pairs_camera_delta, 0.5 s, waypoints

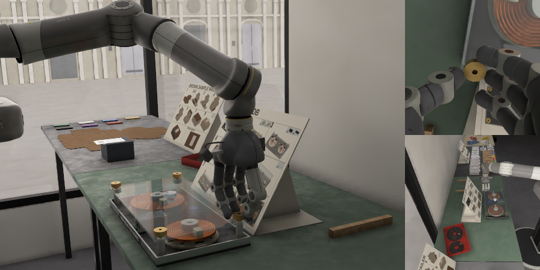R 87 162 1025, 5 98 19, -52 -13 84, 23, tips 0 -22 176, 30 12 176, 0 25 179, -30 15 176. Base. Camera 1292, -4 -98 -19

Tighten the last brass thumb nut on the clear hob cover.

position x=+0 y=+0 z=+0 rotation rx=-0.1 ry=+0.5 rz=+0.6 grip=+27 thumb thumb_x=+0 thumb_y=-16 thumb_z=+0 index index_x=+0 index_y=+22 index_z=+2 middle middle_x=+0 middle_y=+11 middle_z=-1 ring ring_x=+0 ring_y=+20 ring_z=+2 | base forward=+0 left=+0 turn_left=+0.0
